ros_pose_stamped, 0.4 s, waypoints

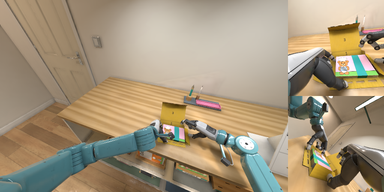R 504 -138 40, 31 62 -72, 32 64 70, 41, tips 15 8 117, 15 86 118, 6 43 74. L 472 -25 15, 17 -50 -85, -95 -31 0, 52, tips 16 -1 124, 15 -93 125, 6 -43 74. Base. Head 12 38. Camera 159 18 507, 77 16 -62, 21 -98 0
right_pose: {position: {x: 0.5036, y: -0.1381, z: 0.0398}, orientation: {x: 0.214, y: 0.902, z: 0.366, w: 0.087}}
right_gripper: {position: 0.0411}
right_thumb: {thumb_x: 0.0151, thumb_y: 0.0085, thumb_z: 0.1173}
right_index: {index_x: 0.0147, index_y: 0.0857, index_z: 0.1178}
right_middle: {middle_x: 0.0061, middle_y: 0.0435, middle_z: 0.0743}
left_pose: {position: {x: 0.4722, y: -0.0246, z: 0.0153}, orientation: {x: 0.778, y: -0.564, z: 0.224, w: 0.162}}
left_gripper: {position: 0.0518}
left_thumb: {thumb_x: 0.0160, thumb_y: -0.0014, thumb_z: 0.1239}
left_index: {index_x: 0.0154, index_y: -0.0929, index_z: 0.1253}
left_middle: {middle_x: 0.0061, middle_y: -0.0434, middle_z: 0.0743}
base: {forward: 0.0000, left: 0.0000, turn_left: 0.000}
head: {pan: 0.211, tilt: 0.664}

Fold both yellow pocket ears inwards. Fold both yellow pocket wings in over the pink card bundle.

right_pose: {position: {x: 0.5046, y: -0.1304, z: 0.0380}, orientation: {x: 0.214, y: 0.902, z: 0.365, w: 0.088}}
right_gripper: {position: 0.0410}
right_thumb: {thumb_x: 0.0156, thumb_y: 0.0088, thumb_z: 0.1174}
right_index: {index_x: 0.0147, index_y: 0.0858, index_z: 0.1186}
right_middle: {middle_x: 0.0061, middle_y: 0.0435, middle_z: 0.0745}
left_pose: {position: {x: 0.4720, y: -0.0246, z: 0.0134}, orientation: {x: 0.779, y: -0.564, z: 0.223, w: 0.162}}
left_gripper: {position: 0.0526}
left_thumb: {thumb_x: 0.0147, thumb_y: -0.0003, thumb_z: 0.1249}
left_index: {index_x: 0.0154, index_y: -0.0924, index_z: 0.1252}
left_middle: {middle_x: 0.0062, middle_y: -0.0434, middle_z: 0.0740}
base: {forward: -0.0001, left: 0.0000, turn_left: 0.000}
head: {pan: 0.208, tilt: 0.665}
